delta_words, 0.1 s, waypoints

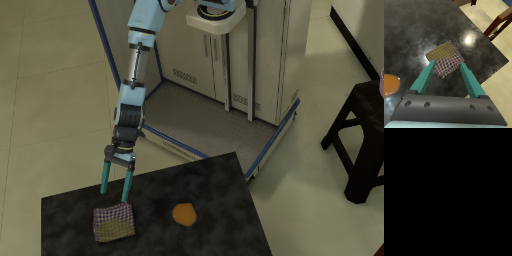R -347 1107 665, -29 75 -60, -90 0 43, 64. Camera 1950, -8 77 63, 99 10 0

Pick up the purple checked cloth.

R left 11 down 35 near 36 tipaway 0
